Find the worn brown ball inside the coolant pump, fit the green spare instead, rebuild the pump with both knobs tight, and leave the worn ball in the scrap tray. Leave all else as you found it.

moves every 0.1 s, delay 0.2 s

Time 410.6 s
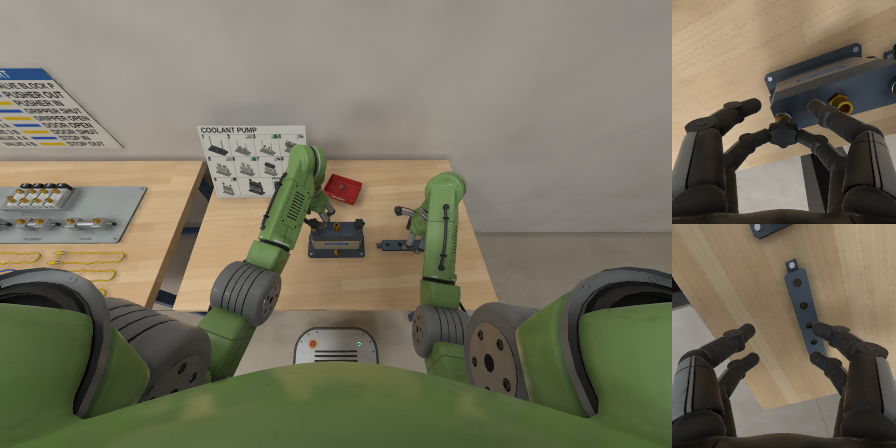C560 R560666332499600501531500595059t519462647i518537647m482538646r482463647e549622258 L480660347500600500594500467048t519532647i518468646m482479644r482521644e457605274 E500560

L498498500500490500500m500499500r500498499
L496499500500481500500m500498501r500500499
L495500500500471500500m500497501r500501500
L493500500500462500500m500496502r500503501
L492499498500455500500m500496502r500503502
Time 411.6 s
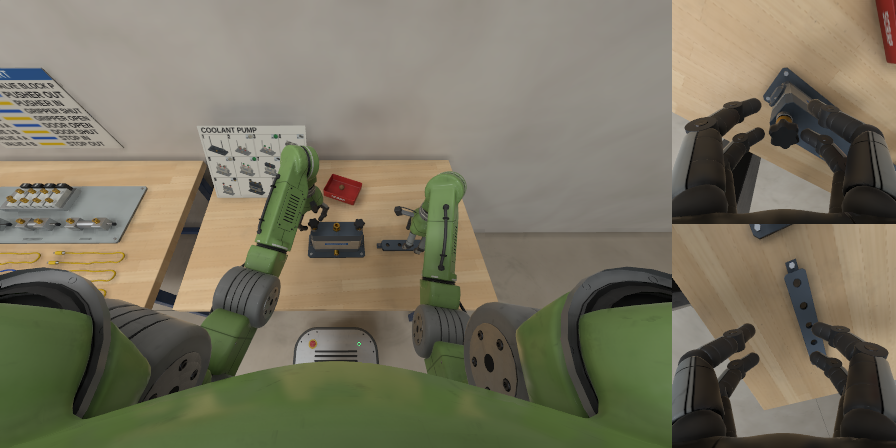C560 R560666332499600501531500595059t519462647i518537647m482538646r482463647e549622258 L475660346500600500575499566048t519532647i518468646m482469647r482528646e456610273 E500560

L497499492499450500500
L498500492499450500500
L499500493500450500500
L501501493500451500500
L504500492499451500500
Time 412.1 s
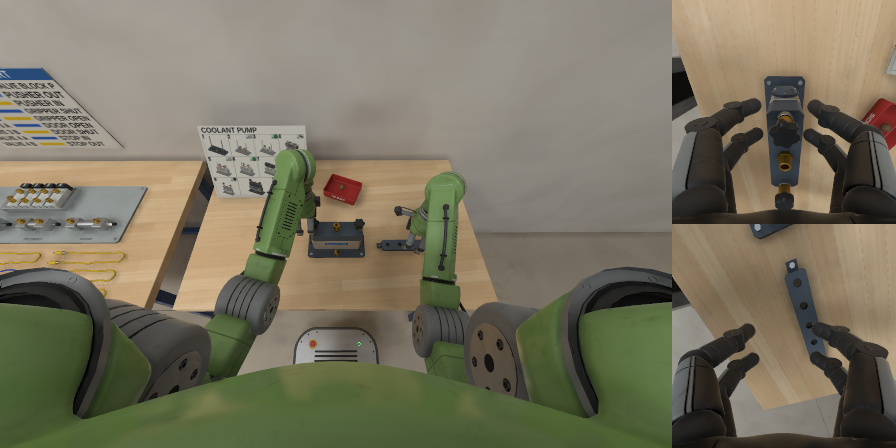C560 R560666332499600501531500595059t519462647i518537647m482538646r482463647e549622258 L474659343501600500492500600048t519532647i518468646m482468646r482532647e455616271 E500560

L505499492499450500500e501502498
L505499494500450500500e501498497
L506500495500450500500e501498498
L506500496500450500500
L506499497500450500500e502500501
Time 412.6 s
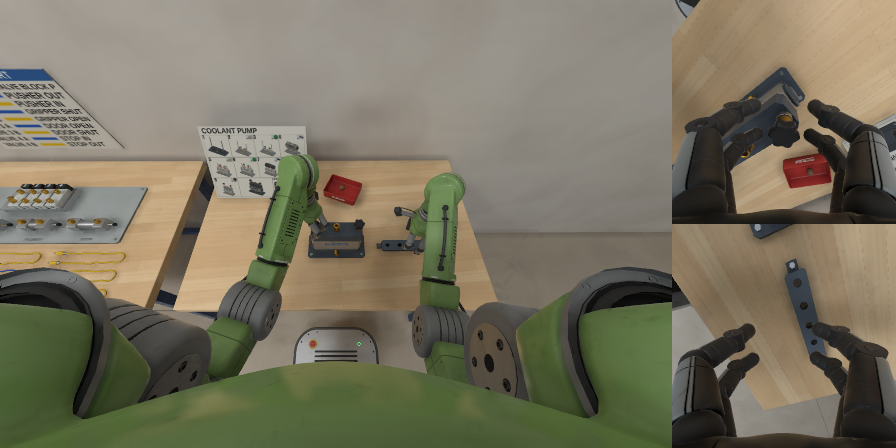C560 R560667332499600500531500595059t519462647i518537647m482538646r482463647e549622258 L476660339500600501416500554048t519532647i518468646m482468646r482532647e455620269 E500560

L507500498500450500500
L507500499500450500500e502498503
Re500504501 L506499501500451499500
L506499502500450499500e503498505
L506500503500450500500
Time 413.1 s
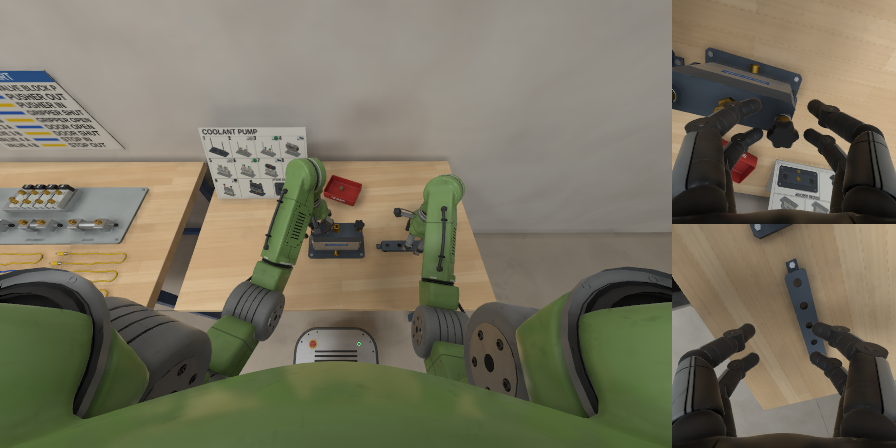C560 R560668332499600500531500595059t519462647i518537647m482538646r482463647e549623258 L480662339499600500406499465048t519532647i518468646m482468646r482532647e456622269 E500560

L505497505500450500500e503497507
L504500505500450500500e503499507
L503498506501453500500
L502500505501458500500
L500500504501466500500e502503506
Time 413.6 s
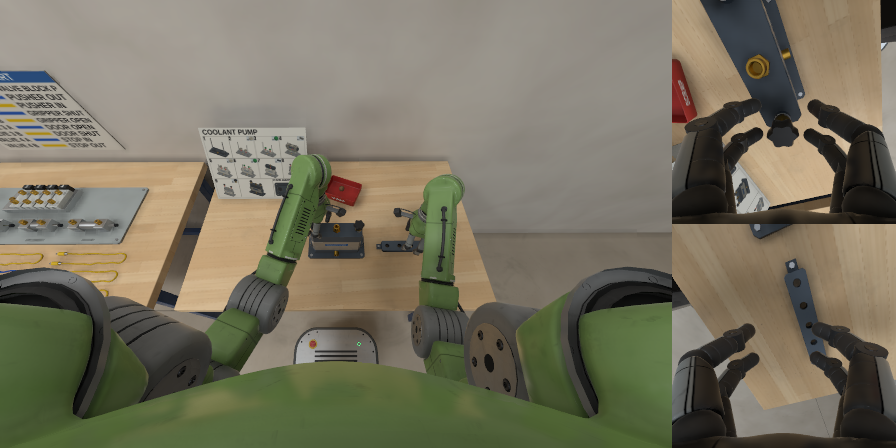C560 R560668332499600501531500595059t519462647i518537647m482538646r482463647e549623258 L483662342499600499471499404048t519532647i518468646m482468646r482532647e458621272 E500560

L500499503500475499500
L499499501500486499500
L499499500500494500500
Lt500494500i500505500m500505500r500494500
Lt500489500i500511500m500511500r500489500
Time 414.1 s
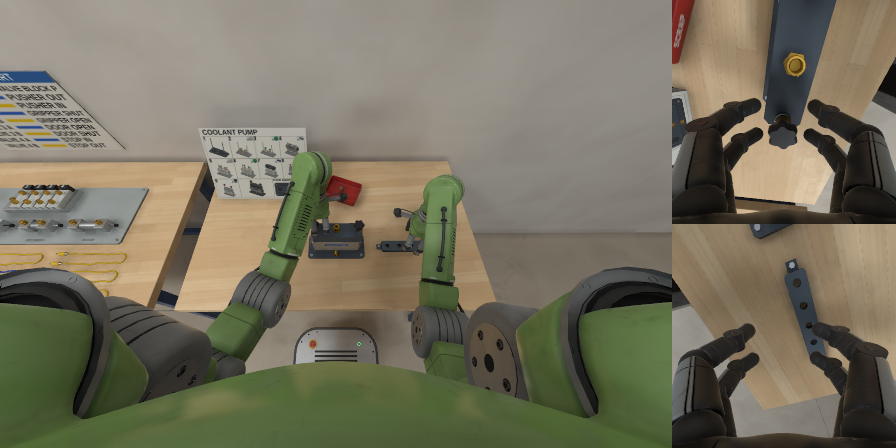C560 R560668332499600501531500595059t519462647i518537647m482538646r482463647e549623258 L483662344500600499518499402048t519532647i518468646m482468646r482532647e458623275 E500560

Lt500488500i500512500m500512500r500488500
Lt500496499i500505499m500505499r500494499
Lt500490496i500515495m500517494r500483494
Lt500483492i500526488m500530487r500470486
Lt500478489i500532483m500538481r500463480
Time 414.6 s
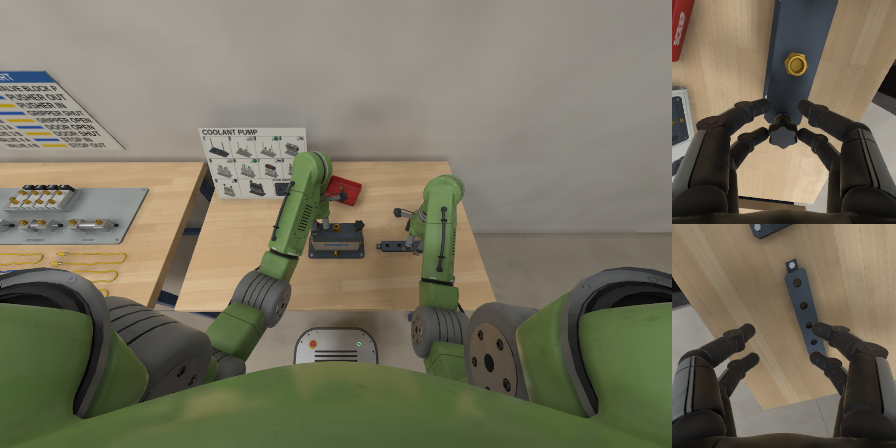C560 R560668332499600501531500595059t519462647i518537647m482538646r482463647e549623258 L483662344500600499518499402026t519521646i518479646m482475647r482523647e459623275 E500560

Lt500486493i500521488r500464481
Lt500494498i500509496m500533485r500468485
Lt500496498i500505498m500530487r500471487
Lt500498499i500503499m500527489r500473489
Lt500499499i500502499m500525490r500476490
Lt500500501i500500501m500523491r500478491
Lm500522492r500478492
Li500499500r500479492
L500499499500502500500t500501500i500499500m500520493r500480493
L500499498500506500500t500509505i500485507m500505501r500496501
L500499497501512500500i500486507m500506501
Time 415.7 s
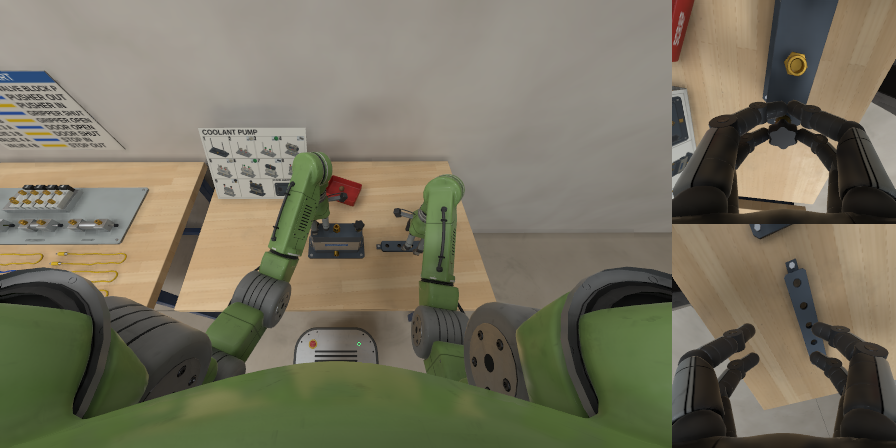C560 R560668332499600501531500595059t519462647i518537647m482538646r482463647e549623258 L483662344500600499518499402000t519510642i518496640m482476646r482522646e458623275 E500560

L499499496500518500500t500507503i500489505m500507500r500494500
L499500495500524500500m500509499r500493499
L499501494500529500500m500510498r500492498
L499501494500532500500m500511498r500491498
L497501494500534500500m500511497r500490498
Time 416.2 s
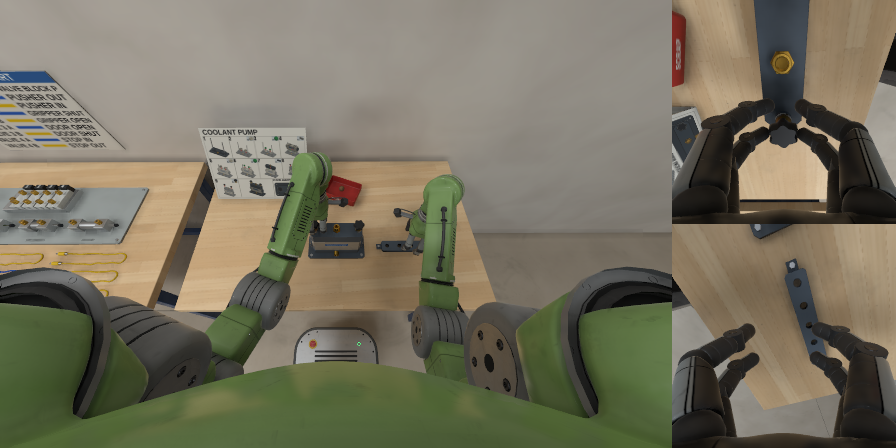C560 R560668332499600501531500595059t519462647i518537647m482538646r482463647e549623258 L483661343500600500492500400021t519519647i518482647m482476648r482524648e458622274 E500560

L497501494500534500500m500512497r500489497
L497501494499534500500r500488497
L496501495499534500500m500513496r500487497
L495501495500534500500m500514496r500487496
L495500495500534500500m500514495r500486496
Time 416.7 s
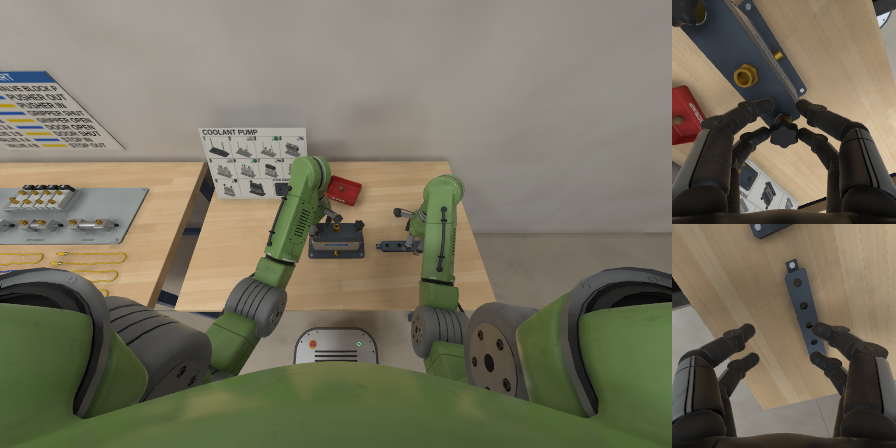C560 R560668333499600501531500595059t519462647i518537647m482538646r482463647e549623258 L482661341499600500436500423021t519519647i518481647m482477648r482524648e457620271 E500560

L495500496499534500500m500515495r500485495e497491495
L495501497499534500500m500516495r500484495
L495501497500534500500m500517495
L494501498500533500500m500517494r500483494
L494501499500533500500m500518494r500482494
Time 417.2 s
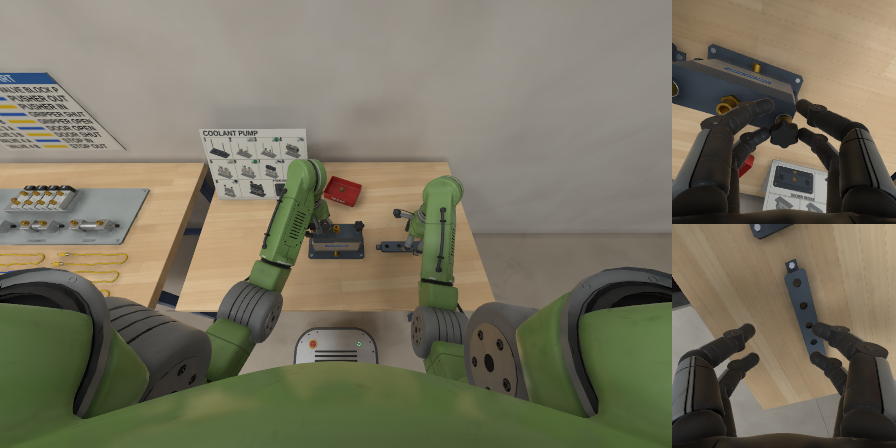C560 R560670332499600501531500595059t519462647i518537647m482538646r482463647e549624258 L480663339500600500403500475021t519519647i518481647m482477648r482524648e456618268 E500560

L494501500500534500500r500481494
L495501500500534500500m500519493r500481493
L495500501500534500500m500520493r500480493
L495501501500534500500r500479493
L496501502500534500500m500521492r500478492
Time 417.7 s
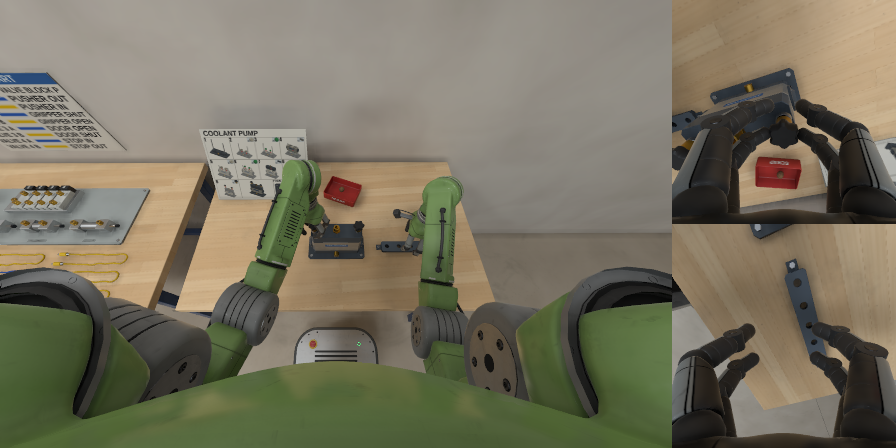C560 R560670333499600501531500595059t519462647i518537647m482538646r482463647e549624258 L477663339500600500407500537021t519519647i518481647m482477647r482523647e454615267 E500560

L496501503500533500500r500477492e500500504
L497501503500533500500m500522492
L497500504500534501500r500476492
L498500504500534501500m500523491r500475491e501500506
L498500504500534500500
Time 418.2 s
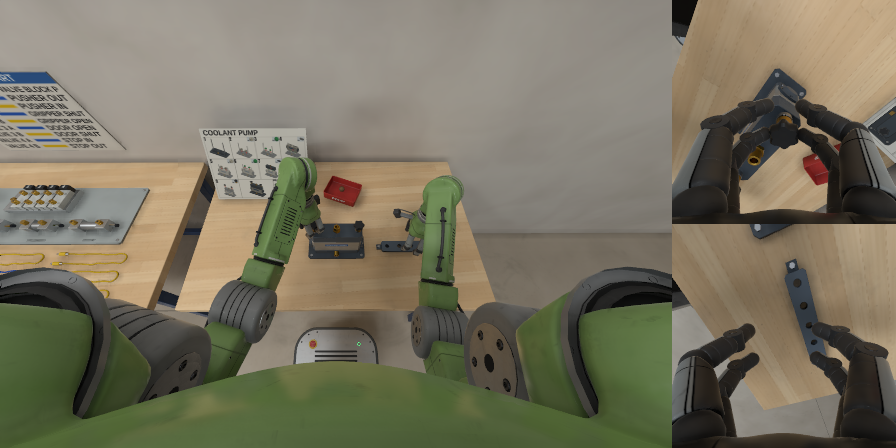C560 R560669333499600501531500595059t519462647i518537647m482538646r482463647e549624258 L475663341501600500446500584021t519519647i518481647m482478647r482523647e454613268 E500560

L499500505500534500500m500524491r500474490
L500500505500534500500r500473490
L501500504500534500500m500525490r500473490e502500506
L501500504500533500500m500526490r500472489
L502500504500533500500
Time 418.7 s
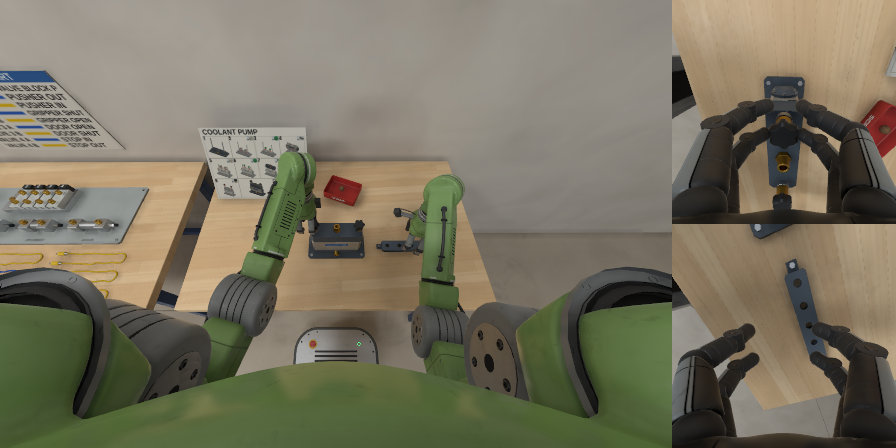C560 R560668332499600501531500595059t519462647i518537647m482538646r482463647e549623258 L474662344500600500506500600021t519519647i518481647m482477647r482523647e455610270 E500560

L503499504501534500500m500527490r500471489
L503499503501534500500m500528489r500470488e502500504
L504499502500534500500
L504499502500534500500m500529488r500469488
L505499501500534500500r500469487e502499503
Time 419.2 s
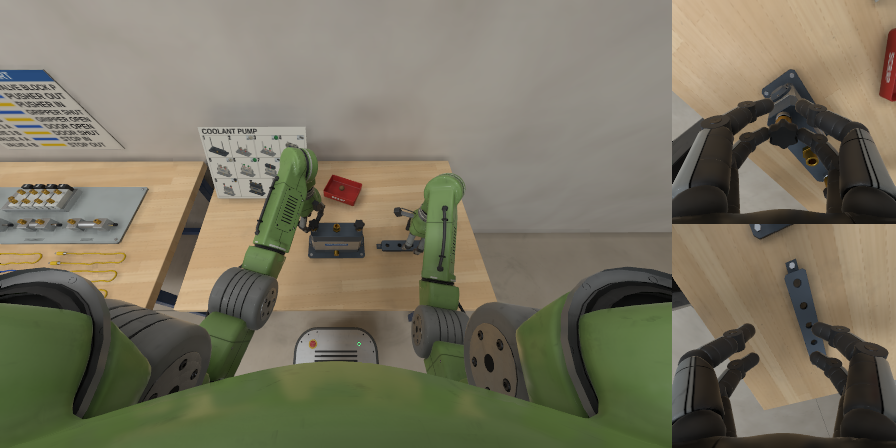C560 R560667332499600501531500595059t519462647i518537647m482538646r482463647e549623258 L475661346500600500563500577021t519519647i518481647m482477647r482523647e455608273 E500560

Re500497500 L505499500501534500500m500530488r500468487
L505499500501533500500m500531487e502502503
L505499499500533500500r500467486
L505499499500533500500m500532486
L505499499500530499500m500533486r500466485e502501502
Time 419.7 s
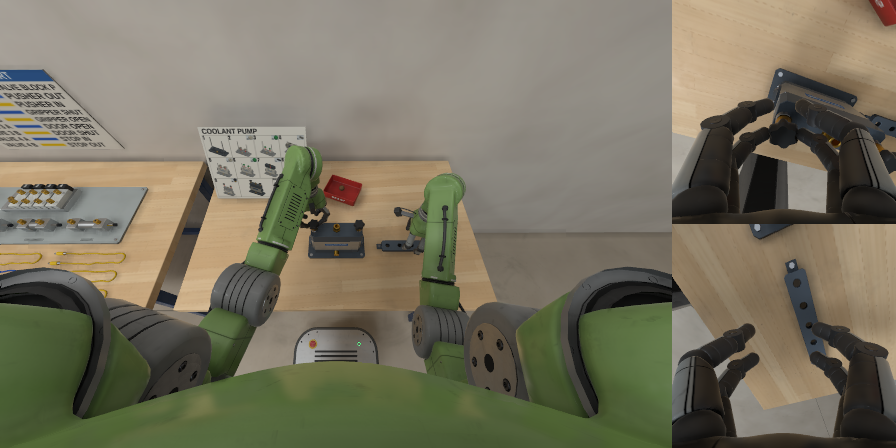C560 R560667332499600501531500595059t519462647i518537647m482538646r482463647e549622258 L478661348500600500597500525021t519519647i518481647m482477647r482522647e456608274 E500560

Re500498500 L504499498500526499500
L503499498500521500500m500534485
L502499498500515500500m500535484r500465484
L501499499500509500500
L500499499m500536483r500465483
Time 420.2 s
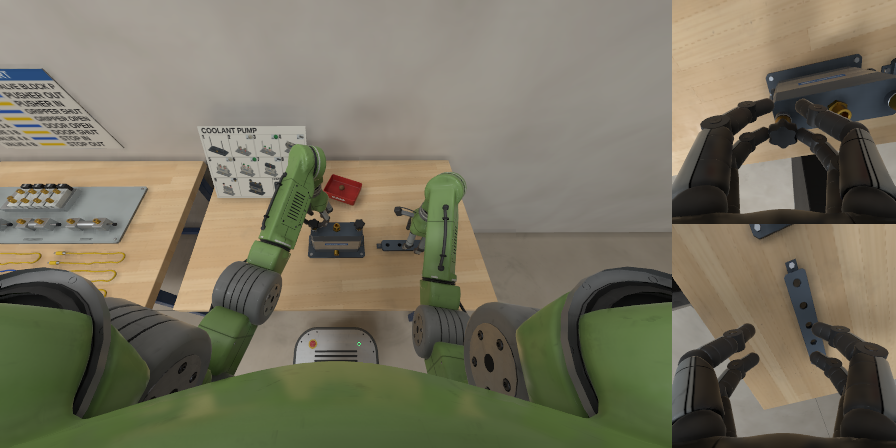C560 R560667332499600501531500595059t519462647i518537647m482538646r482463647e549622258 L480660348500600500597500474021t519519647i518481647m482477647r482522647e457607274 E500560

L500499499500501500500r500464483
Lm500537483
Lm500538482r500464482
Lt500506500i500494500m500533484r500469484
Lt500511500i500488500m500527486r500475486
Lt500512500i500488500m500524487r500478487
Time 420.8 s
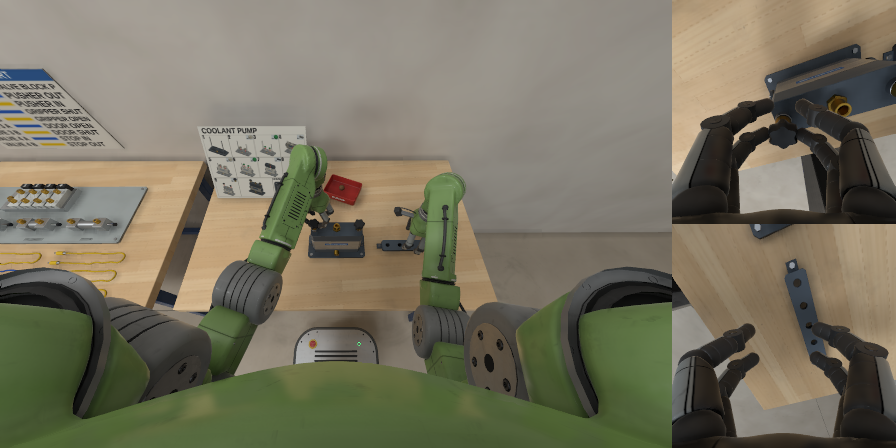C560 R560667332499600501531500595059t519462647i518537647m482538646r482463647e549622258 L480660348500600500594500466022t519519647i518481647m482477647r482522647e457606274 E500560

Lm500522488r500480489
Lt500503500m500520490r500481490
Lm500518491r500482492
Lm500517492r500484493
Lm500516493r500485494
Lm500514494r500487494
Lm500513495r500489495
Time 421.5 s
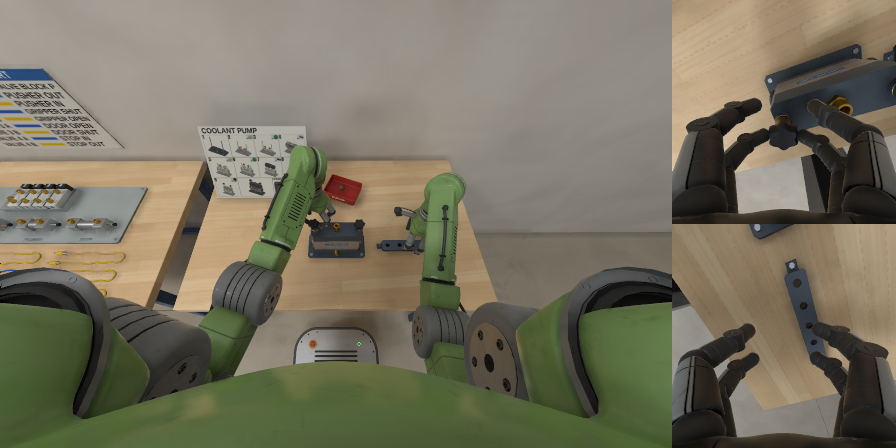C560 R560667332499600501531500595059t519462647i518537647m482538646r482463647e549622258 L480661348500600500594500466047t519532647i518468647m482476644r482523644e457606274 E500560

L499497499500496500500m500511496r500490496
L498497499500490500500m500510497r500492497e500506502
L496497499500481500500m500508497r500493498
L495497499500471500500m500507498r500495498
L494498499499462500500m500505499r500496499
L493500498499455500500m500504499r500497500
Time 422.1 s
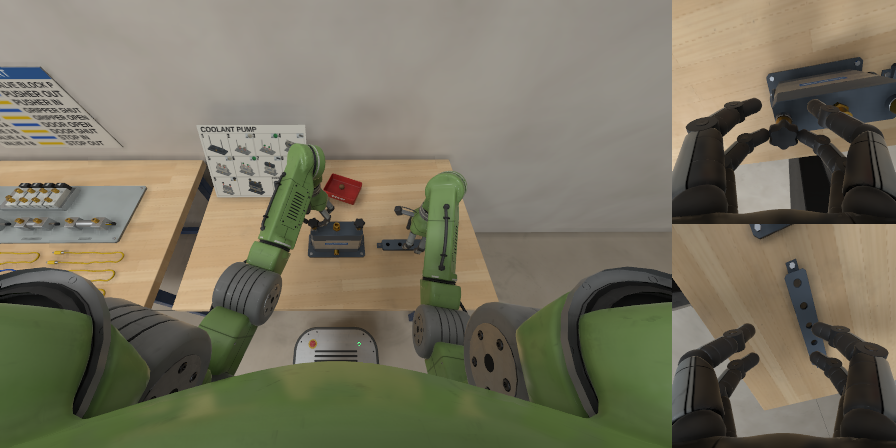C560 R560665332499600501531500595059t519462647i518537647m482538646r482463647e549621258 L479659348500600500599500486047t519532647i518468647m482476644r482524644e457607274 E500560

L492500496500452500500m500503499r500499500
L493500495500450500500m500501500r500501501
L494500494499450500500m500500501r500502501
L495499493499450500500m500499501r500503501
L496500492499450501500m500498500r500503501
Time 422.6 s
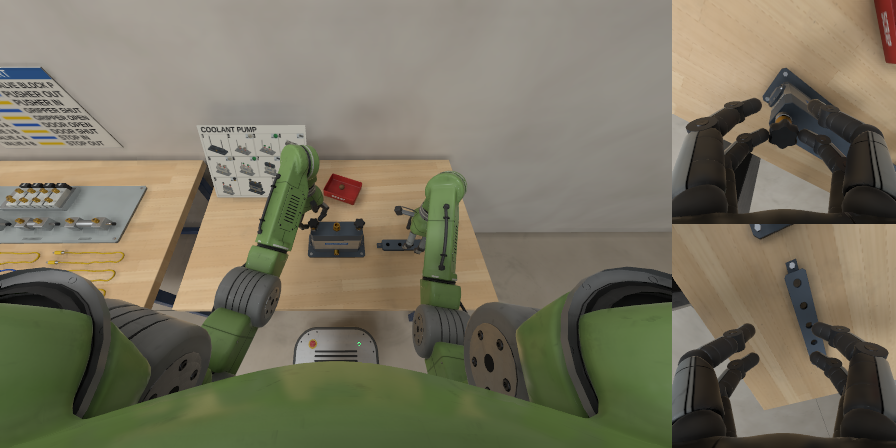C560 R560665332499600501531500595059t519462647i518537647m482538646r482463647e549621258 L476659347501600501575499566047t519532647i518468647m482475645r482525645e456612274 E500560

L497501492500450501500m500498500r500504501
L499500492500450500500m500496501r500504501
L500500491500450500500m500496501r500504500
L501500491499451500500m500496501e500505496
L502500492499451500500e500501496
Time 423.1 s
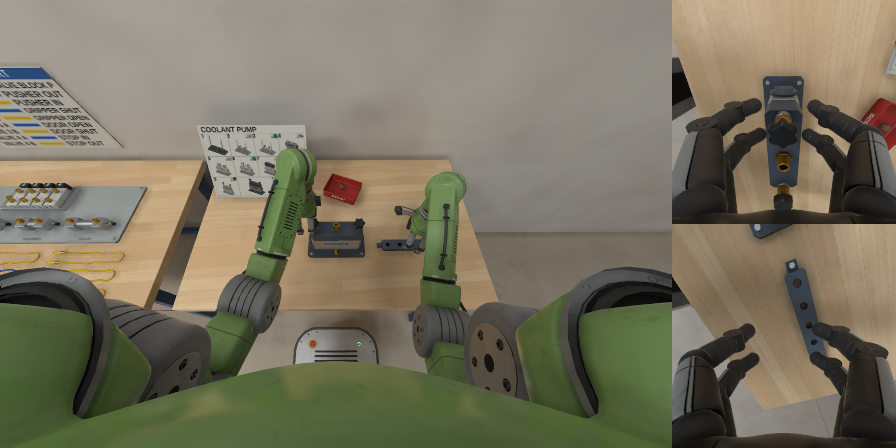C560 R560665332499600501531500595059t519462647i518537647m482538646r482463647e549621258 L474659343500600501492499600047t519532647i518468647m482471646r482530647e455617272 E500560

L503500492500450500500
L505500493500450500500e500500496
L506500494500450500500e501496497
L506499496500450500500
L507500497500450500500e502501501
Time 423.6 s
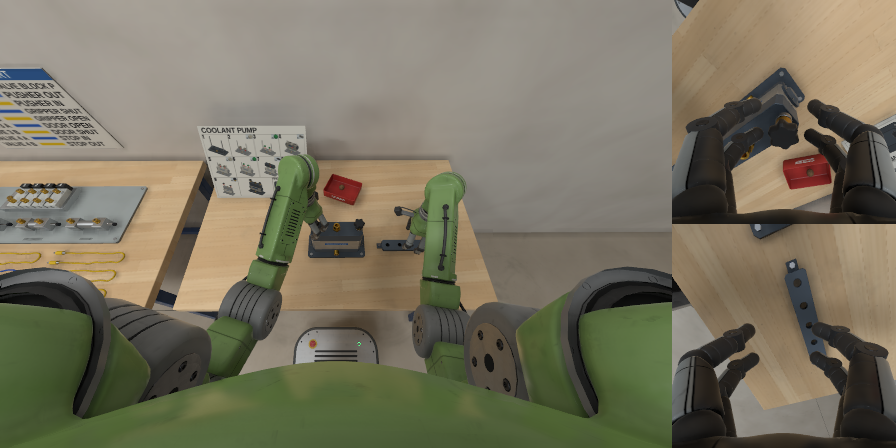C560 R560667332499600501531500595059t519462647i518537647m482538646r482463647e549622258 L476661339500600500416500554047t519532647i518468647m482468647r482532646e455621269 E500560

L508499499500450499500e502498502
L508499501500450499500
L507499502500450500500e503501505
L507499503500450500500
L506500503500451500500e503500505
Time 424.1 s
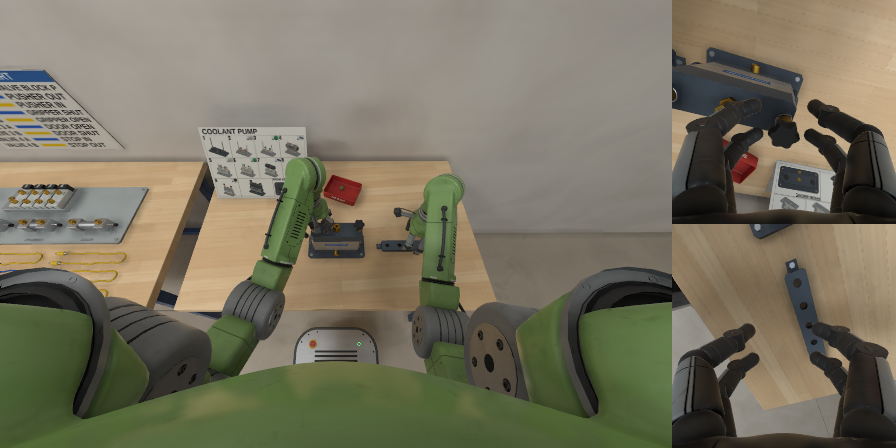C560 R560668332499600501531500595059t519462647i518537647m482538646r482463647e549622258 L480661339500600500406500465047t519532647i518468647m482468647r482532646e456621269 E500560

Re500503501 L504500503500450500500e502499505
L503499504500450500500
L501499505501453499500e502501506
L500499506501458500500
L499500504500466500500
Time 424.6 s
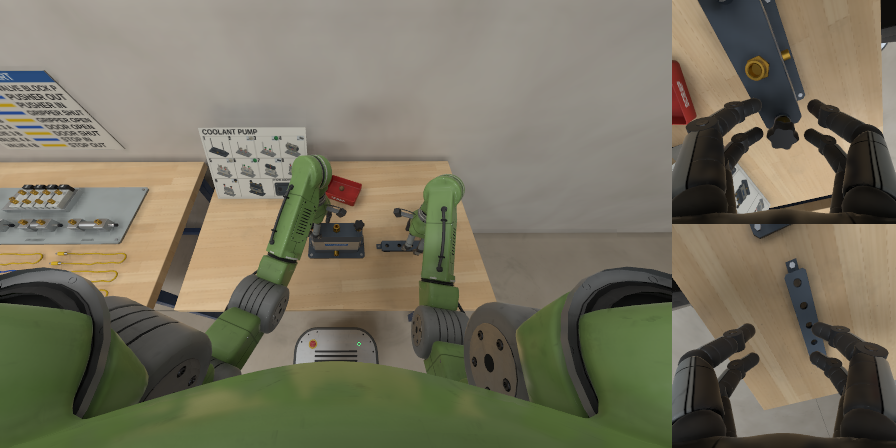C560 R560668332499600501531500595059t519462647i518537647m482538646r482463647e549623258 L483662342499600499470499405047t519532647i518468647m482468647r482532646e458622272 E500560

L499499503500475500500
L499499502501485500500
hold
L500499499500499500500t500494500i500506500m500506500r500495500
Lt500489500i500512500m500512500r500489500
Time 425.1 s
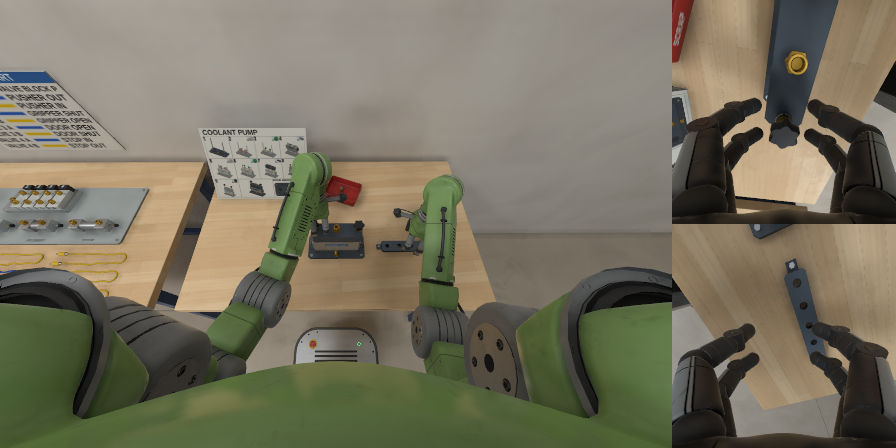C560 R560669332499600501531500595059t519462647i518537647m482538646r482463647e549623258 L483662344500600500518500402047t519532647i518468647m482468647r482532646e458624275 E500560

Lt500488500i500512500m500512500r500488500
Lt500496499i500505498m500506498r500495499
Lt500491496i500515494m500517494r500484495
Lt500483492i500525488m500529487r500472488
Lt500479490i500530485m500537482r500464483
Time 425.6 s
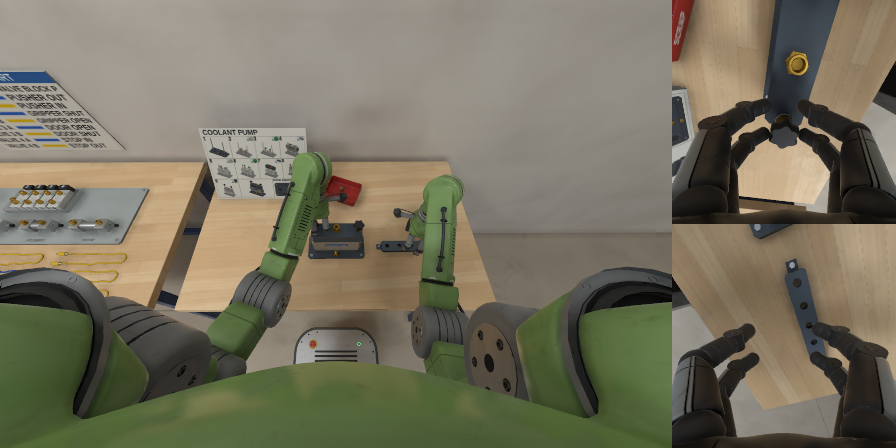C560 R560669332499600501531500595059t519462647i518537647m482538646r482463647e549623258 L483662344500600500518500402024t519521646i518480646m482476647r482525647e459624275 E500560

Lm500537481r500464482
Lt500493497i500509496m500533484r500468485
Lt500496498i500505498m500529487r500472488
Lt500498499i500503499m500526489r500475490
Lt500499500i500501500m500524490r500477491
Lt500500501i500500501m500522491r500479492
Li500499501m500521492r500480493
Lt500501500i500498501m500520493r500481494
L500499498500502500500t500509504i500485506m500504500r500495500
L500499497500506500500r500494500
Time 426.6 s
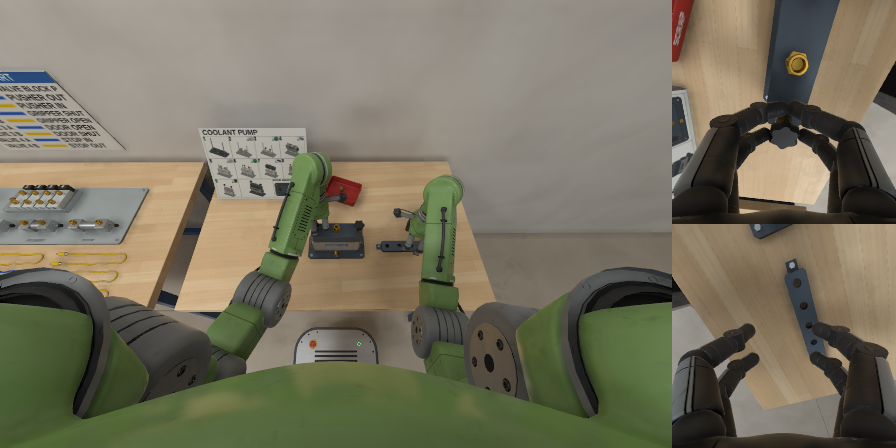C560 R560669332499600501531500595059t519462647i518537647m482538646r482463647e549623258 L483662344500600500518500402000t519510643i518496640m482477646r482524646e458624275 E500560

L500499496500512500500m500506500r500493500
L500500496500518500500r500492500
L499500496500523500500i500498501m500509499r500491499
L499500495500528500500m500510498r500490498
L498501494500532500500r500489497
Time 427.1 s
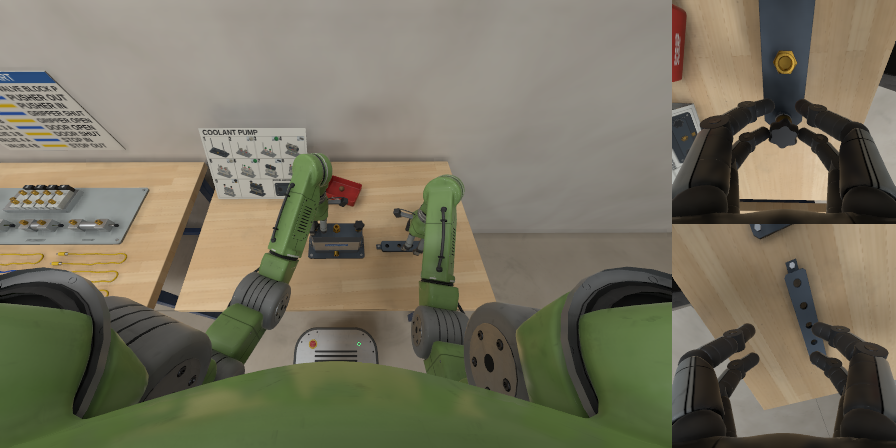C560 R560669332499600501531500595059t519462647i518537647m482538646r482463647e549623258 L483662343500600500497500400021t519519646i518482646m482476648r482524648e458623274 E500560

L497500494500534500500m500511497r500488497
L496500494500534499500m500512497r500487497
L496501495500534500500m500513496
L496500495500534500500m500514496r500486496
L496500496500533500500m500515495
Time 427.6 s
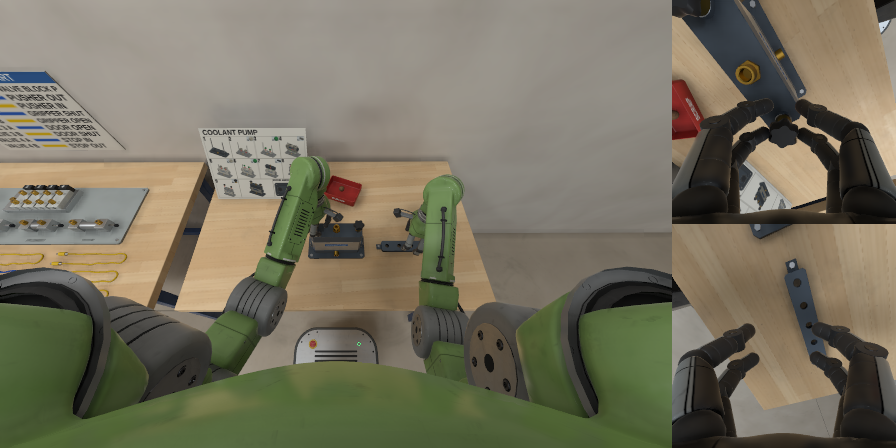C560 R560669332499600501531500595059t519462647i518537647m482538646r482463647e549623258 L482662341500600500441500419022t519519646i518481647m482476648r482523648e457621271 E500560

L496500497500533500500r500485495
L495500497500534500500m500516495r500484495e498491496
L494500497500534500500m500516494r500483494
L494500498500534500500m500517494r500483494
L494499498500533500500m500518494r500482494
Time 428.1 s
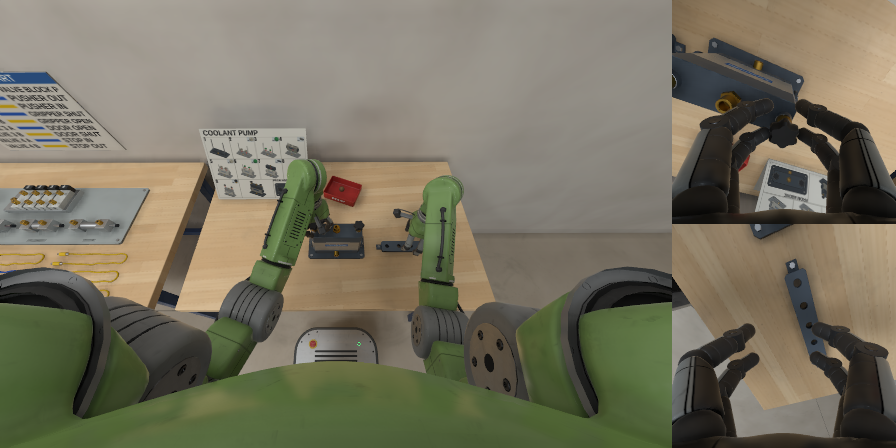C560 R560670333499600501531500595059t519462647i518537647m482538646r482463647e549624258 L480664339500600500405500469022t519519646i518481647m482477648r482523648e456620268 E500560

L495499499500533500500m500519493r500481494
L495500500500534500500m500520493
L495500501500534500500m500521493r500480493
L495500502500534500500m500521492
L495500502500534500500m500522492r500479492
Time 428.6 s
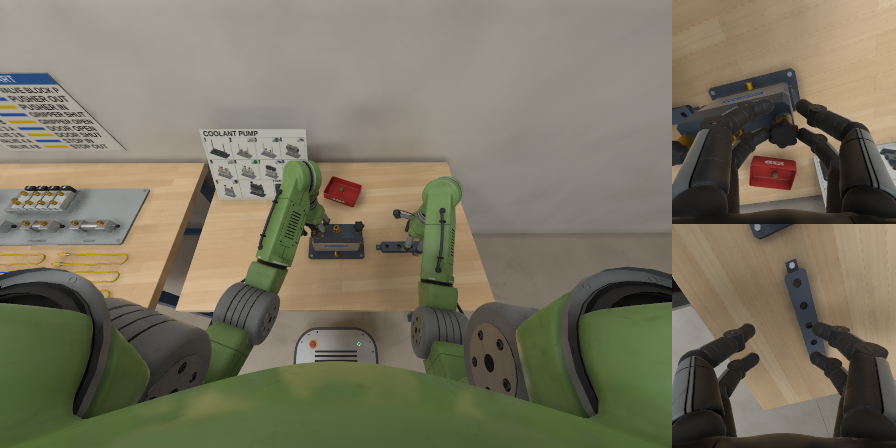C560 R560670332499600501531500595059t519462647i518537647m482538646r482463647e549624258 L477664339500600500405500531022t519519646i518481647m482477647r482523648e455616267 E500560

L496500503500534500500m500523492r500478492
L496500503500533500500m500523491
L496500503501534500500m500524491r500477492
L498500503501534500500m500525491r500477491e500503504
L498500504500533500500m500526490r500476491
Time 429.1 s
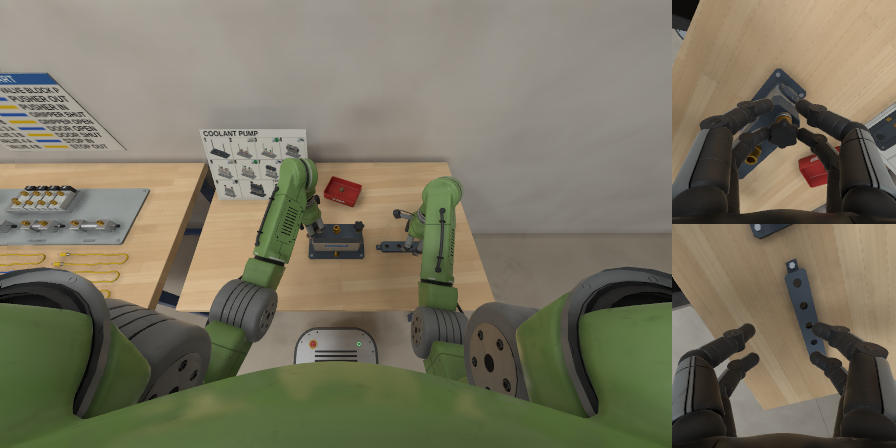C560 R560670333499600501531500595059t519462647i518537647m482538646r482463647e549624258 L475664341500600500441500581022t519519646i518481647m482477647r482522647e454613268 E500560

L499500504500533500500
L499500505500534500500m500527489r500475490
L500500505500534500500m500528489e501500506
L501499504501534500500r500474490
L502499504501534500500m500529488
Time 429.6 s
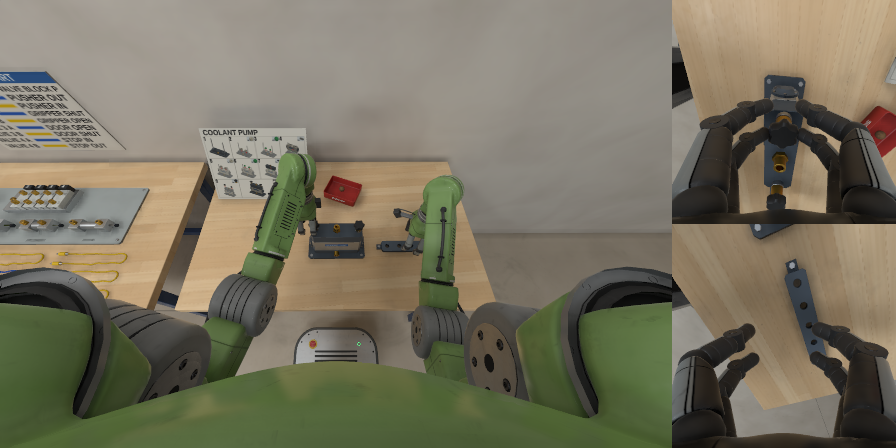C560 R560669333499600501531500595059t519462647i518537647m482538646r482463647e549623258 L474663344501600500500500600022t519519646i518481647m482477647r482522647e455611270 E500560

L502500504500534500500m500530488r500473489
L502500503500534500500e502500505
L503500503501533500500m500531487r500472489
L503500503501533500500r500471488
L503500502500534500500m500532486e502499504
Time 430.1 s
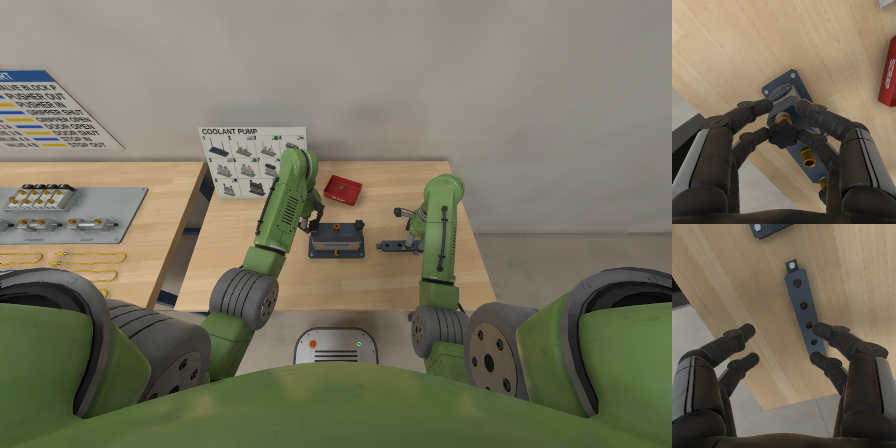C560 R560667332499600501531500595059t519462647i518537647m482538646r482463647e549622258 L475661346500600500559500581022t519519646i518481647m482477647r482522647e455609272 E500560

L503500502500534500500m500533486
L504500501500534500500r500470487
L504500501501534500500m500534485r500469487
L504500500501533500500e502501502
Re500497500 L504501500500533500500m500535484r500468486
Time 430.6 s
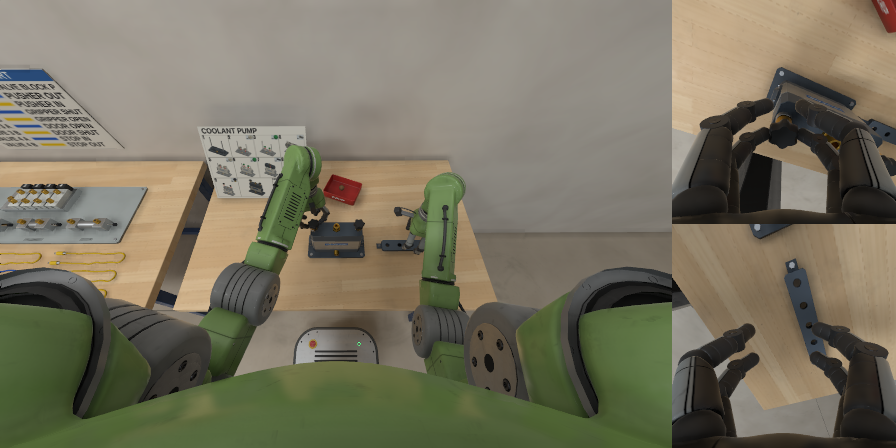C560 R560667332499600501531500595059t519462647i518537647m482538646r482463647e549622258 L477661348500600499595500531022t519519646i518481647m482477647r482522647e456607274 E500560

L505501499500531500500m500535484e502501502
L504500499500526500500m500536484r500467486
L503500499500520500500m500536483r500467485
L502500499500515500500m500537483r500466485
L501500499500509499500m500537482
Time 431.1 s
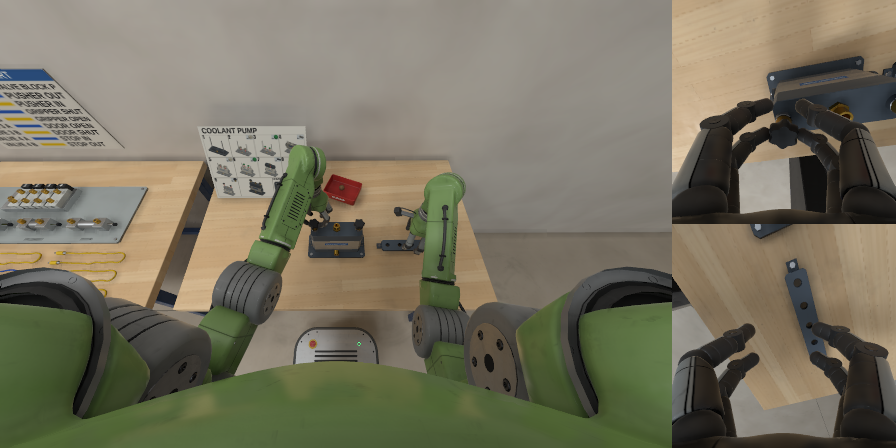C560 R560667333499600501531500595059t519462647i518537647m482538646r482463647e549622258 L480661348500600500597500477022t519519646i518481647m482477647r482523647e457607275 E500560

Lm500538482r500465484
hold
L500500499501500500500m500538481r500464483
hold
Lr500463483
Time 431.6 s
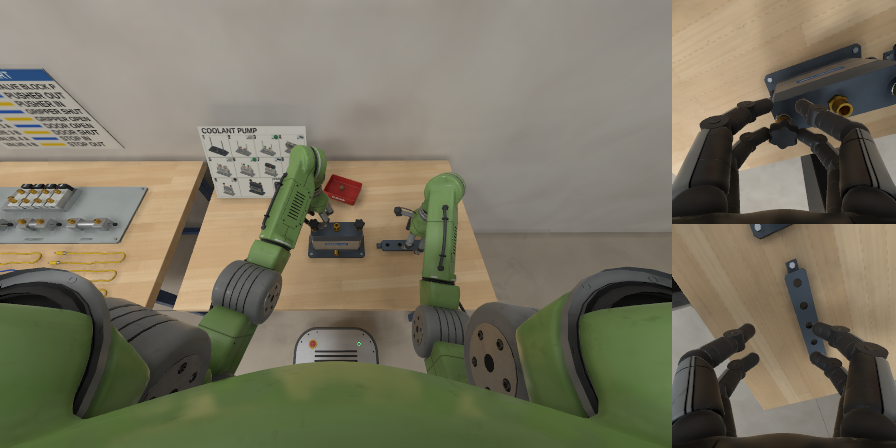C560 R560667333499600501531500595059t519462647i518537647m482538646r482463647e549622258 L480661348500600499594500466022t519519646i518481647m482478647r482523647e457606275 E500560

Lt500506500i500494500m500533483r500469485
Lt500512500i500488500m500527486r500475487
Lt500512500i500488500m500524487r500478488
Lt500507500m500522488r500479489
Lm500520490r500481490
Lm500519491r500482492
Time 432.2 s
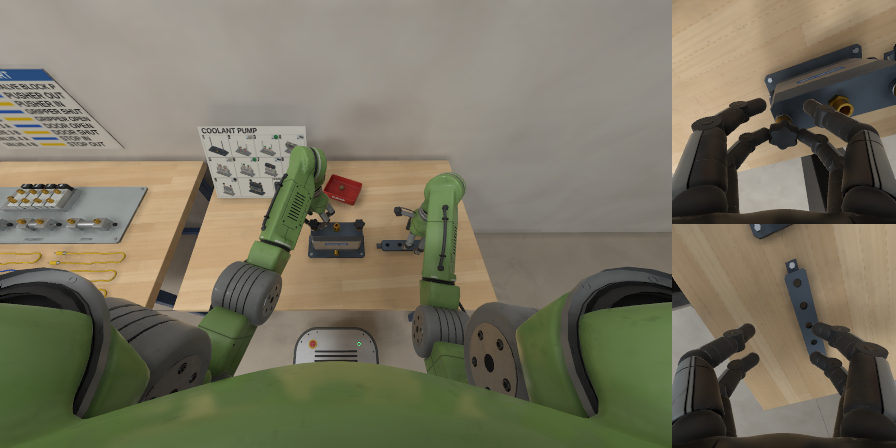C560 R560667332499600501531500595059t519462647i518537647m482538646r482463647e549622258 L480661348500600500594500466042t519529647i518471647m482477646r482523646e457606274 E500560

Lm500517492r500484493
Lm500516493r500485494
Lm500514495r500487495
Lm500513496r500488496
L499497500500496500500m500511496r500490497
L497497500500490500500m500510497r500491497e500505503
L496498500500481500500m500509498r500493498
L495498499499471500500m500507498r500494498
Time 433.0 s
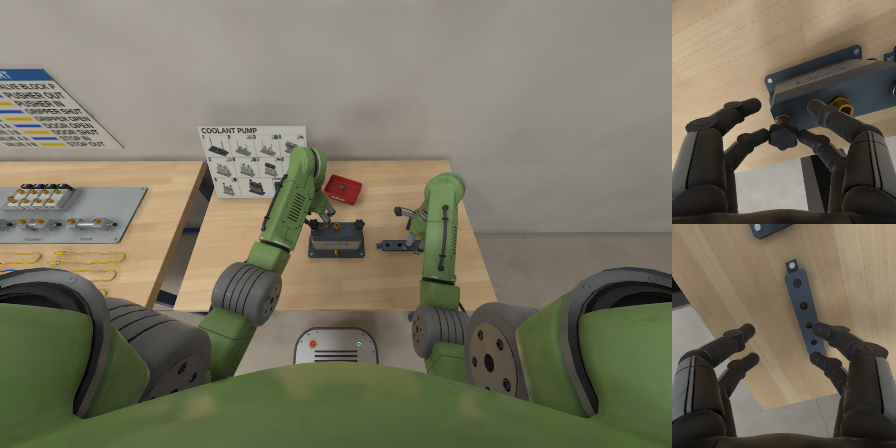C560 R560667332499600501531500595059t519462647i518537647m482538646r482463647e549622258 L480661348500600500595500468048t519532647i518468647m482477644r482523644e457606274 E500560

L494498498499462500500m500505499r500495499
L493498497500455500500m500503499r500496499
L493498496500451500500m500502500r500498500
L493498495500450500500m500501500r500499500
L494499495499450500500m500499500r500501500
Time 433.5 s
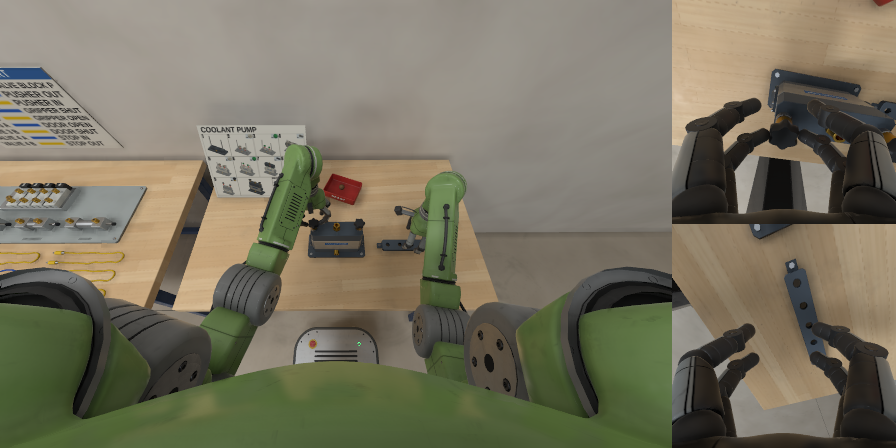C560 R560666332499600501531500595059t519462647i518537647m482538646r482463647e549621258 L477660347501600500597499525048t519532647i518468647m482476645r482525645e456609274 E500560

L495500494499450500500m500499500r500502501
L496500493499450501500m500498501r500503501
L498501492499450500500m500497501r500503501
L499501492500450500500m500497501r500504501
L500501491500451500500m500496500r500504500
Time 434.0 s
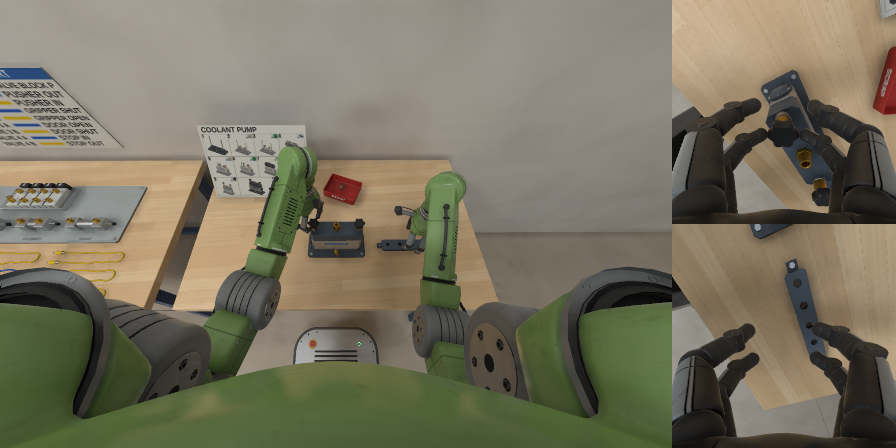C560 R560666332499600501531500595059t519462647i518537647m482538646r482463647e549621258 L474659345500600500538500593048t519532647i518468647m482473646r482527646e455614273 E500560

L501501490500451500500r500503500
L503500491499450500500e500505496
L504500492499450500500e501499496
L505499493500450500500
L506499494500450500500e501501498
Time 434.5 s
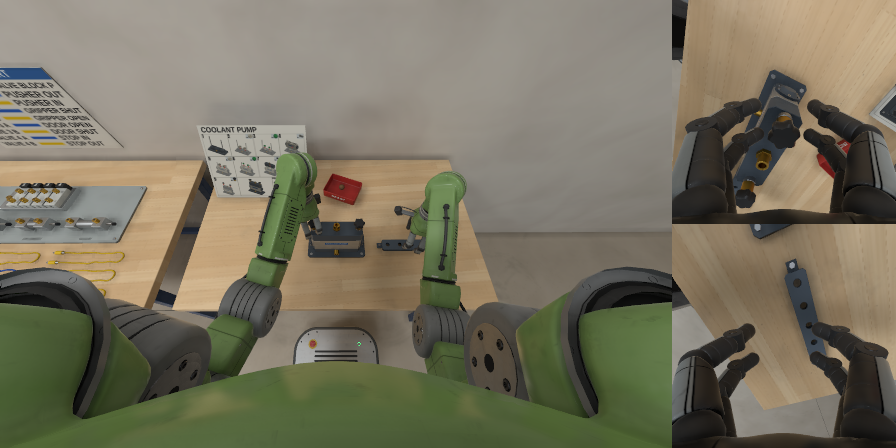C560 R560666332499600501531500595059t519462647i518537647m482538646r482463647e549621258 L475660341500600500449500586048t519532647i518468647m482469646r482531646e455620270 E500560

L507500496500450500500e502498499
L507500497500450500500
L507499498500450500500e502500502
L507498500500450499500e502497503
L506500501500450499500
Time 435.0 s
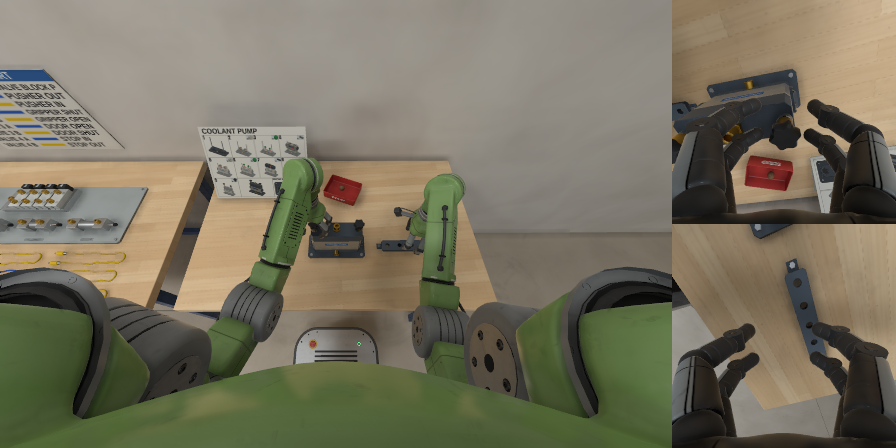C560 R560667332499600500531500595059t519462647i518537647m482538646r482463647e549622258 L479662339499600500401499511048t519532647i518468647m482469646r482532646e456622269 E500560

L506501502500450500500e503502505
L506499504500450500500e503498506
L505499505500450500500
L504500506500450500500e503502507
L502499506501454500500
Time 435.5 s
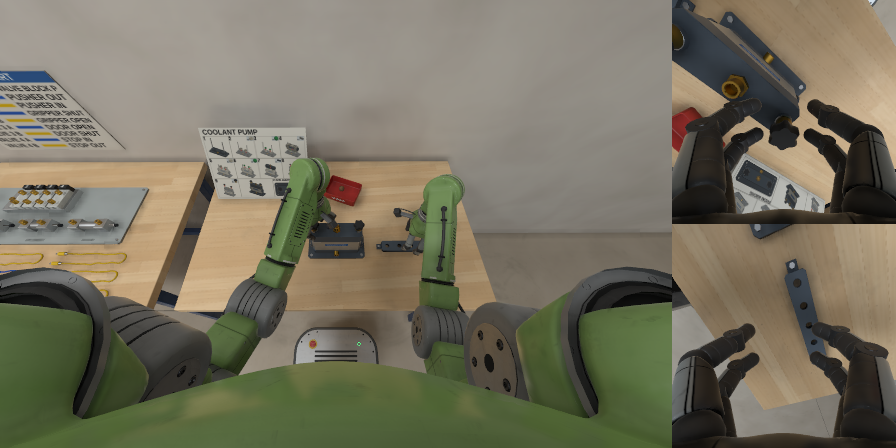C560 R560668332499600501531500595059t519462647i518537647m482538646r482463647e549623258 L482663340499600500431499427048t519532647i518468647m482469646r482532646e457622271 E500560

L500499505501458500500
L500499503501466499500
L500499502500476499500
L499499501500485500500
hold
